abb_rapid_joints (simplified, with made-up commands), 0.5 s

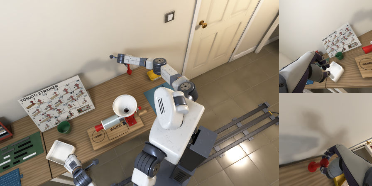R joints 66 33 -68 45 33 -81 92, 696 -457 973, 0 0 -100, 23 -97 0, 24, tips 15 26 124, 24 65 126, 6 66 125, -10 42 56, -22 42 51. L joints -20 54 29 125 61 -52 3, 480 399 1120, 37 -8 -93, -91 19 -37, 8, tips 15 -35 125, 24 -58 125, 7 -58 125, -10 -40 66, -22 -39 60. Torso joints 840. Base. Camera -38 341 2270, 32 -40 -86, -85 -53 -7
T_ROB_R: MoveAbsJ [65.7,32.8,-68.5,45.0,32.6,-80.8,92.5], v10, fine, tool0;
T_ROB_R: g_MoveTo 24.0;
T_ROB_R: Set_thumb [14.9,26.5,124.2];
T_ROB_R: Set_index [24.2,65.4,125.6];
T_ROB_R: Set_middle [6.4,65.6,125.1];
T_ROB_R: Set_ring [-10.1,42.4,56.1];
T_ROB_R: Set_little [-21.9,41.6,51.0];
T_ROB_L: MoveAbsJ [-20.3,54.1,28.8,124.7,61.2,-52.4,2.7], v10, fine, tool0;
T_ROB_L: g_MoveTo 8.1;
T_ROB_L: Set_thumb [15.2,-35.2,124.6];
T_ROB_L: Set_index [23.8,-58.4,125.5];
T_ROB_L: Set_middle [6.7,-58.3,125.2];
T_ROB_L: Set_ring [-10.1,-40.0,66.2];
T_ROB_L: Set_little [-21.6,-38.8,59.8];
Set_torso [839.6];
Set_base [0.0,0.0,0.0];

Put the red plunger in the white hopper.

T_ROB_R: MoveAbsJ [67.8,45.9,-67.5,84.3,36.8,-94.7,87.4], v400, fine, tool0;
T_ROB_R: g_MoveTo 9.3;
T_ROB_R: Set_thumb [17.2,48.1,117.6];
T_ROB_R: Set_index [22.0,52.4,121.7];
T_ROB_R: Set_middle [6.0,55.6,121.1];
T_ROB_R: Set_ring [-10.5,42.1,56.5];
T_ROB_R: Set_little [-21.3,41.7,51.5];
T_ROB_L: MoveAbsJ [-20.3,54.0,28.8,124.7,61.1,-52.3,2.6], v10, fine, tool0;
T_ROB_L: g_MoveTo 8.6;
T_ROB_L: Set_thumb [15.2,-35.1,124.7];
T_ROB_L: Set_index [23.7,-58.6,125.7];
T_ROB_L: Set_middle [6.5,-59.0,125.7];
T_ROB_L: Set_ring [-10.4,-40.1,66.6];
T_ROB_L: Set_little [-21.3,-39.3,59.6];
Set_torso [840.4];
Set_base [0.1,0.1,0.0];
